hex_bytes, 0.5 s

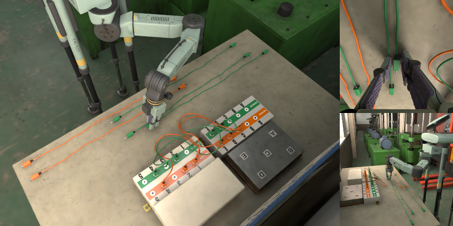R -66 984 549, -12 99 -10, 61 0 -79, 21. Base. Camera 1009, 1 86 52, 100 -1 0

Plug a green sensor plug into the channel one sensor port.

7F2806816800800800FF6800800800
